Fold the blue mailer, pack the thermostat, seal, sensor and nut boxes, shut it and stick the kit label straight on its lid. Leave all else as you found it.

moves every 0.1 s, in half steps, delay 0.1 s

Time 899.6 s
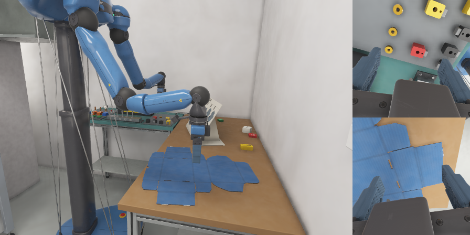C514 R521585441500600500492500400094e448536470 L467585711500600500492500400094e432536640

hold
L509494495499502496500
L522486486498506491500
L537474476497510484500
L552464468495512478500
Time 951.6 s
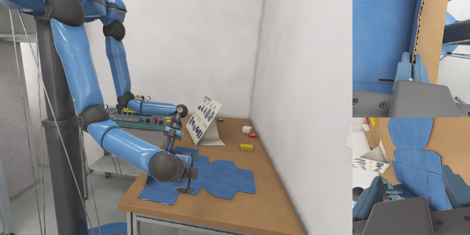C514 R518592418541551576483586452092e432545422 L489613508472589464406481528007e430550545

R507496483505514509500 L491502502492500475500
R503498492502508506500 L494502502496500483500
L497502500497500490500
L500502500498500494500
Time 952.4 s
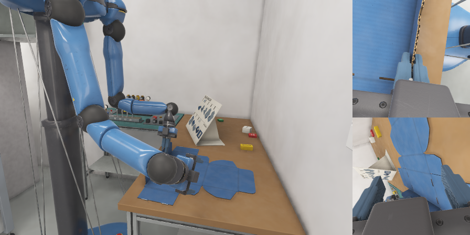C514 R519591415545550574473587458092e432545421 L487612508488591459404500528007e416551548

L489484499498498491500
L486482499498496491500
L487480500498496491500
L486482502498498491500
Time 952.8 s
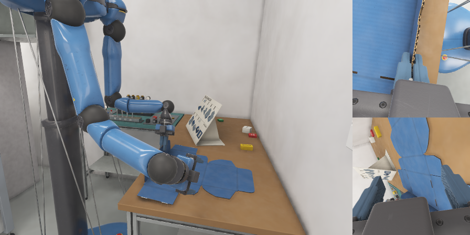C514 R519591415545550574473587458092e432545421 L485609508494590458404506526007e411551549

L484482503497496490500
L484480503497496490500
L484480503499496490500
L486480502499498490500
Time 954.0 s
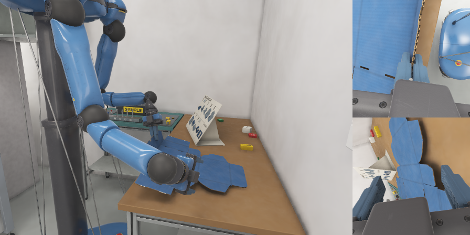C514 R519591415545550574473587458092e432545421 L474596510518587453406529518007e387546555

L497492500
L499498498499500498500
L500500500
hold
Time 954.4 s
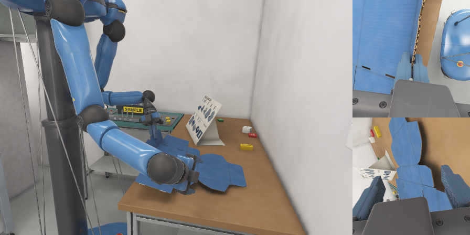C514 R519591415545550574473587458092e432545421 L474595510520586453406531517007e384545556

hold
R500498500
Re497510503 Le500510500
R500498500e495520504 L500498500e500518500
Re495524504 Le501522502
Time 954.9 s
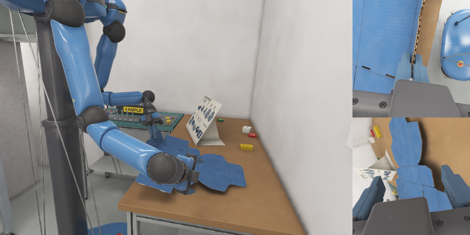C514 R519591415545550574473587458092e432546421 L474595510520586453406531517007e384545556

Re495526504 Le503526500
Re495532504 Le503532500
Re497536503 Le503536500
Re497538503 Le504540499
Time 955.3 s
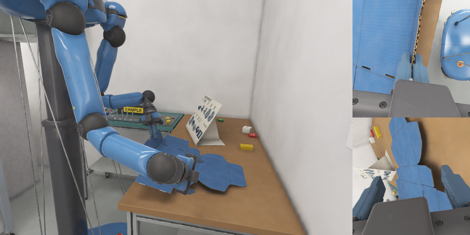C514 R519591415545550574473587458092e431552422 L474595510520586453406531517007e384551556

Re497540503 Le507542499
R500498500e498542501 Le509544498
Re500542500 Le510546499
Re500542500 Le511546498
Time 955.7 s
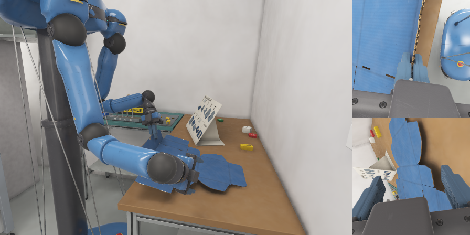C514 R519591415545550574473586458092e431561422 L474595510520586453406531517007e386560555

Re502540499 Le514546498
Re502536499 Le514542498
Re502534499 Le514538498
R500500500e503530497 Le513534497
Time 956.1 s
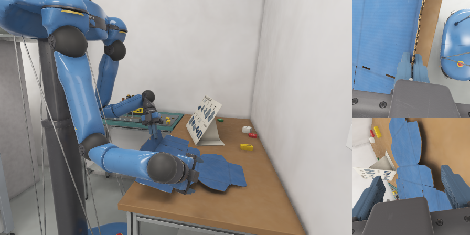C514 R519591415545550574473587458092e431570422 L474595510520586453406531517007e388570555

Re502526499 Le511530498
Re502520499 L499502498e510524499
hold
R500502500e500508500 Le504510499
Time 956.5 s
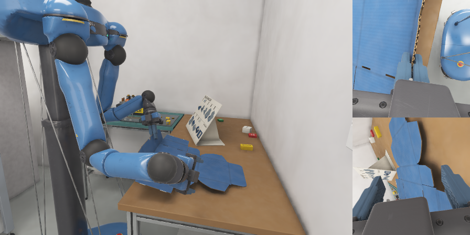C514 R519591415545550574473587458092e432576421 L474595510520586453406531517007e391577554

hold
hold
hold
hold
R510510512501498502496
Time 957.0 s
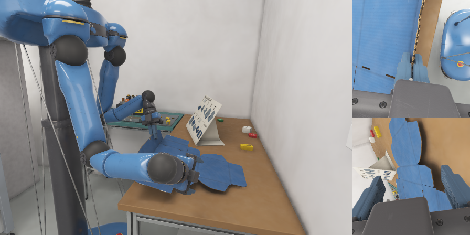C514 R519591415545550574473587458092e432577421 L474595510520586453406531517007e392578554

R524524524503494503483
R538538538504490507500
R550550549505486509470
R557550554505486509500
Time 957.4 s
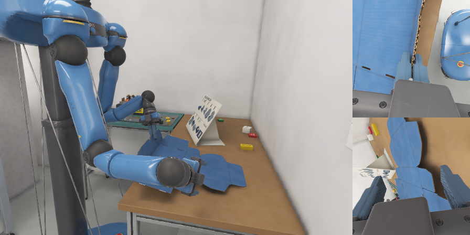C514 R524596420540550577473587458082e436575421 L474595510520586453406531517007e392578554

R556546552505486509482
R555546548503486510500
R552544545502488509500
R537534534501494504500
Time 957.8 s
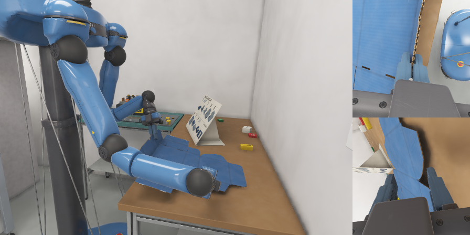C514 R537607432527549583471586459050e450569419 L474595510520586453406531517007e392578554

R518524521
R509516513
R505510509
R504504505
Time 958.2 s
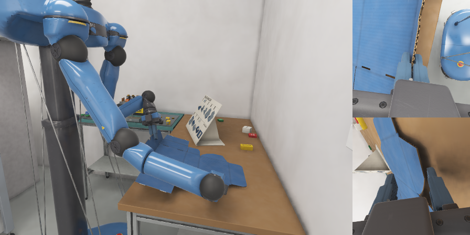C514 R542613438523548584470586459050e458564419 L474595510520586453406531517007e392578554

R501502502
hold
hold
hold
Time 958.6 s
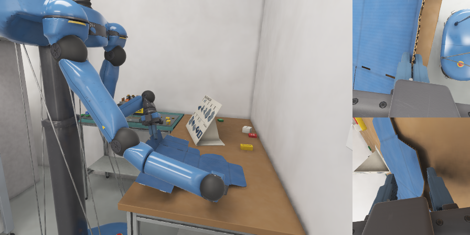C514 R543614438524549584471586458050e458564419 L474595510520586453406531517007e392578554

hold
R500498500
R499498498
hold
R498498501
hold
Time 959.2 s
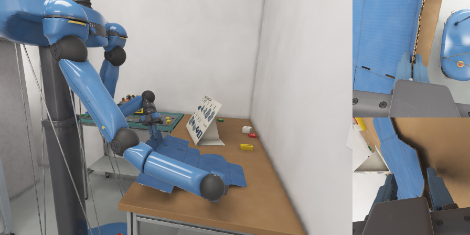C514 R543614438524549584471586458050e458564419 L474595510520586453406531517007e392578554

hold
R502502509
R506506519
R508508525
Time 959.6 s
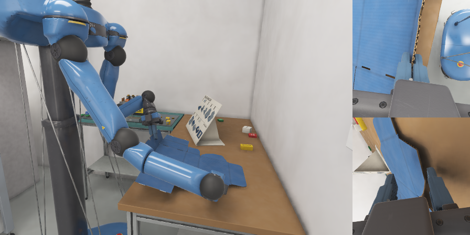C514 R543614439524549584471586458050e458564420 L474595510520586453406531517007e392578554

R509504526
R508500522504500499500
R507494518507502496503
R506486510511502491500 L500502500
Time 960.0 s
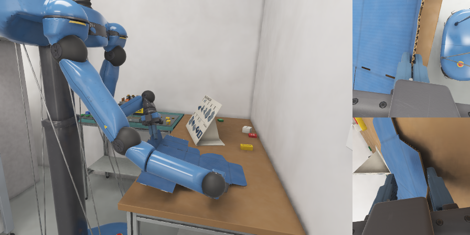C514 R545615445524548585471587459050e459564421 L474595510520586453406531516007e391578554

R504482507510502487500 L502506499500502503500
R502482506511502485500 L500508497501502504500
R504482507513500484493 L499506498
R504480505511500482500 L500506500500502503500
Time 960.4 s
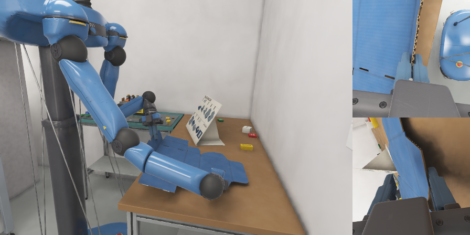C514 R546612446529539588478592467053e458565422 L474596510519586453406529516007e392579554

R503480503510502484488 L500506500501504504500
R501480504511502485500 L502506499501504504500
R501480504514500485491 L502508499501502504500
R500482503514498485500 L502508499501502504500
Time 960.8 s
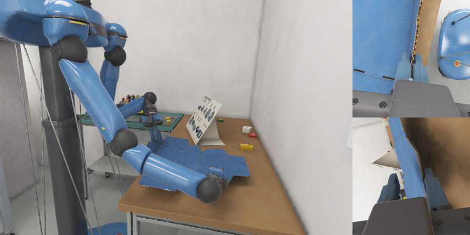C514 R547607447533528590490596474041e456566422 L474598510516587454405527517007e394579553

R500480503512498487495 L502508499501502504500
R500480503512500487500 L500508500501502504500
R500480503512500487495 L500508500501502504500
R500480503512500487500 L499508498501502504500
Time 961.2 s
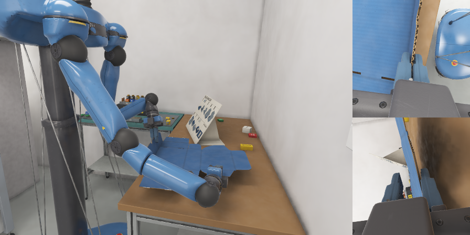C514 R547603448535515592500599484031e457565421 L475600510513588454404524517007e395579553

R500482503512500487487 L499508498501502504500
R498492501509498489500 L499506498
R500500500506498495487
R500504500505500496500 L502502499
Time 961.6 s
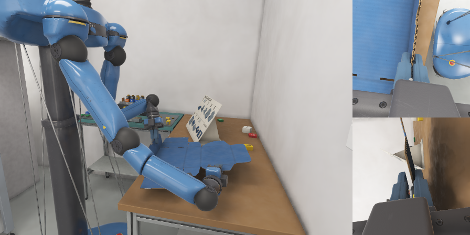C514 R547600448535504594510599492013e459563420 L475601509512588455404521517007e396580553

R500506500
R500504503502500499500
R500500503
hold
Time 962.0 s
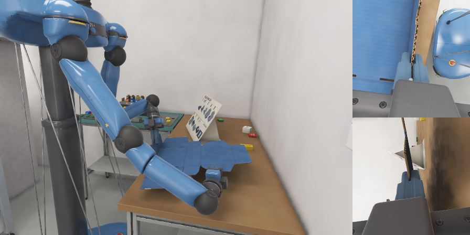C514 R547601448535501594512599494002e462561419 L475602509511588455404521517007e396580553

hold
R492492497500502494500 L500502500501504504500
R482482492501504486500 L502504499501504507500
R478476490501506483500 L502504499501502507500
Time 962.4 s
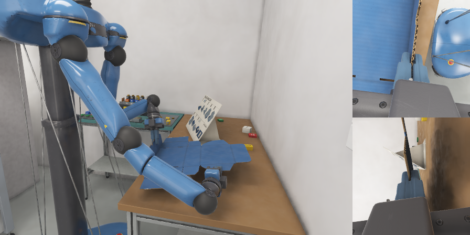C514 R546600447536500593516599494002e460562419 L475602509509589455403519518007e397580553

R479474491501506483500 L500504497502502506500
R485472497501504483500 L502504499501500504500
R489472502500502482500 L503506500501500504500
R491472502500500482500 L503506500500500506500
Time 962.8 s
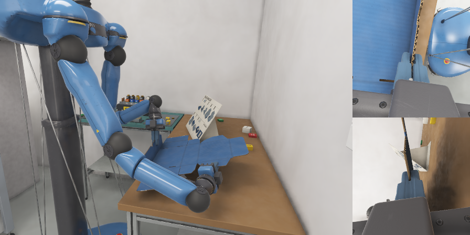C514 R542594446538496592528596493002e451569421 L475603509505590456403515518006e400580552

R490474501500500482500 L502506499500502506500
R489474502500500482500 L502506499501502504500
R487474503500500482500 L500504497501500504500
R485476505499500480500 L500504497
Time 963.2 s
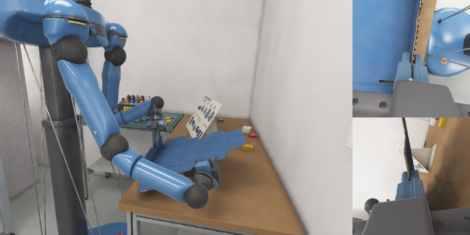C514 R539589446537491593541591492002e448571423 L476605509502590456402511518007e402581551

R484476506499500480500 L502504499
R484478506498500483500 L502504499501502502500
R483480504498500483500 L500504497
R483478504497500481500 L500504497
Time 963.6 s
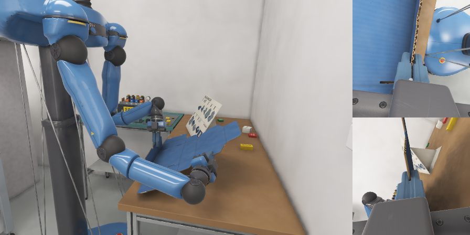C514 R536584447535488593554584490002e445573424 L476606509500590457402509518007e403581551

R483478504497500481500 L503504497
R481484506497500481500 L502502499
R482488507497500481500 L500500500499500496500
R482492507497498481500 L500500500
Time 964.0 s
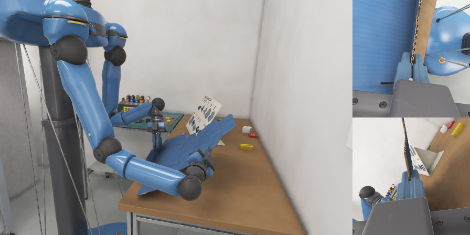C514 R533580447534486593565575488002e441574425 L476607509500590457402509518007e403581551

R481494506497498481500 L500500500499502496500
R480494507497498481500 L500500500498502494500
R480492507494498481500 L502500499499500493500
R478492508494498481500 L502498499499500493500
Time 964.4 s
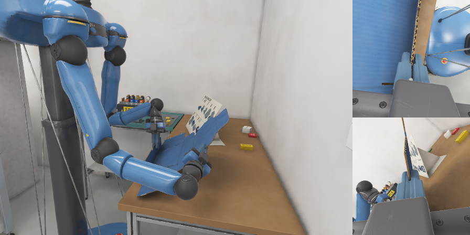C514 R529578448533482593575565486002e438576426 L475607509503590456402512519007e400581552

R480494507494496481500
R487498506495496488500 L503496500499500496500
R494502505496496495500
hold
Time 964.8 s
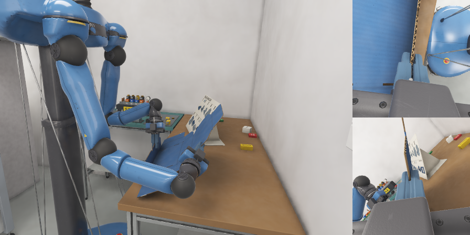C514 R526576448532480593581557484002e436576427 L475608509504590456403514519007e399580552

hold
R497502505496494498500 L502506499498498501500
R497502508496494495500 L501514502500498506500
R497502508496494495500 L501518504501498507500
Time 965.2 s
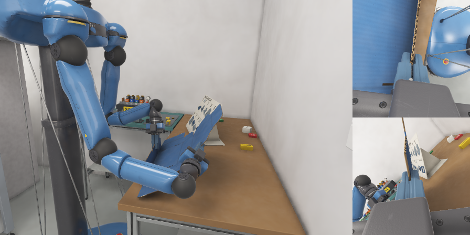C514 R526576449530480593582555485002e436576427 L475609509503589456402513518007e398580552

R498502507498496494500 L503518503502498506500
R494502505497498490500 L503512503504498505500
R488502505497500484500
R485502505499500480500 L500500500503500503500
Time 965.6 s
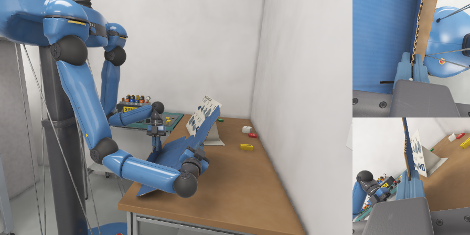C514 R525576450527482594585550485002e437576427 L475612510500590456402508517006e400580552

R484502506499498480500
R484508506498498483500 L502500499501500502500
R483512504498498483500 L504500499501500502500
R483514504500498484500 L504498499501500502500
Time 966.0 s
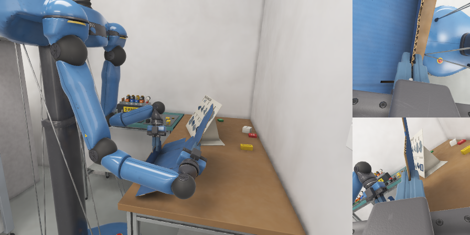C514 R522577450525480595591537484002e436576427 L475612510498590457402506517006e401581551

R484514506498498486500
R482512507498498486500 L500498497
R480510507498498486500
R480508507498498486500
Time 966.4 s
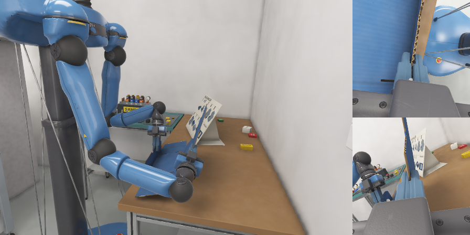C514 R519579451522479595595526484002e435577428 L475612510497590457401505516007e402581551

R481506506498500489500 L502498499500502500500
R481506506498500489500
R482508507498498489500
R490504506499498493500
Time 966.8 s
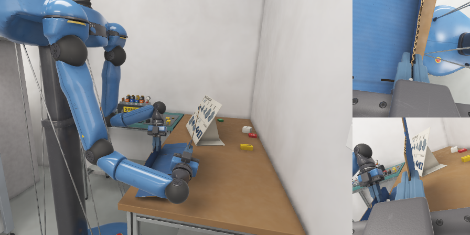C514 R515581452520478595597516483002e432578429 L475612510496590457401504516007e402581551

R495502504
R498502504500498500500
hold
hold
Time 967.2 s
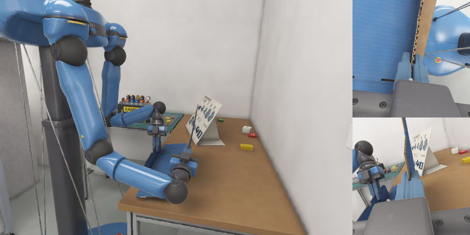C514 R514581452520478596598514483002e432578429 L475612510497590457401504516007e402581551

R498500501501498502534
hold
hold
hold
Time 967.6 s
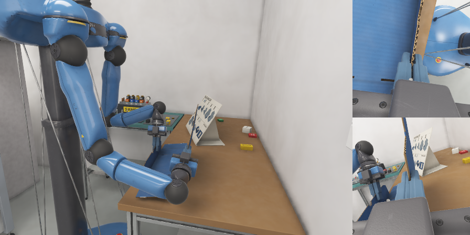C514 R514581452519478596598514484002e432578429 L476612510497590457401504516007e402581551

hold
R500500503
hold
hold
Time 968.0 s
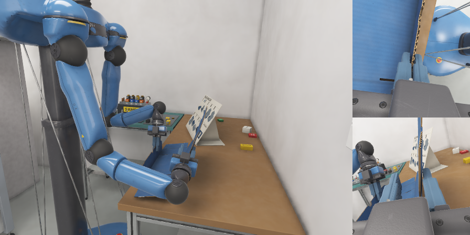C514 R514581452519478596598514484036e432578429 L476612510497590457402505517006e402581551

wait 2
R496500498496500501482
R487500498490502503500 L498500501499500496500
R482500497485504505500 L498498501499498493500
R479500497485504505514 L497498500499498493500
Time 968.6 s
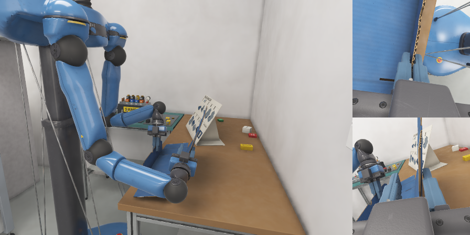C514 R513581452520481596597515483036e430578430 L476612510498590457402506518006e401581551

R476498500487504500500 L497500500499498493500
R470500502487502490512 L496500498499498490500
R466500503484500482500 L494500500498498489500
R464500504486498478500 L493500501498498489500
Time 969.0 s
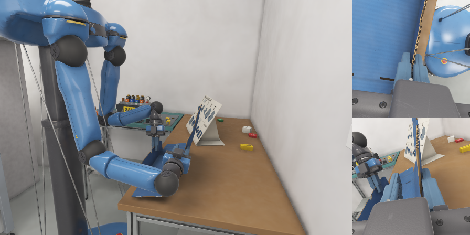C514 R508581452523492597597512478041e424580432 L475612510503590456402512517007e397580552

R464500504486498478500 L496498501500498487500
R464500504486498478500 L496500501500498487500
R467502505486500478500 L496502501497498487500
R468510506488500476500 L496502501498498486500
